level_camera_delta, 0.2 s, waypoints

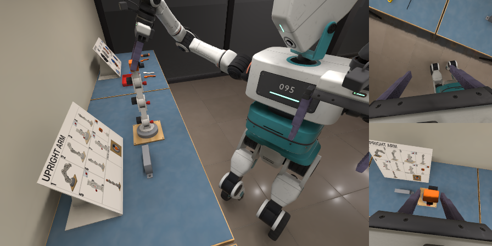R -227 266 757, -41 91 -11, -24 0 97, 66. L 314 313 291, 0 100 0, -69 0 72, 128. Base. Camera 654, -2 62 79, 100 3 0

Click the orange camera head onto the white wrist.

R500497500500500500514 L500500500 B500500500
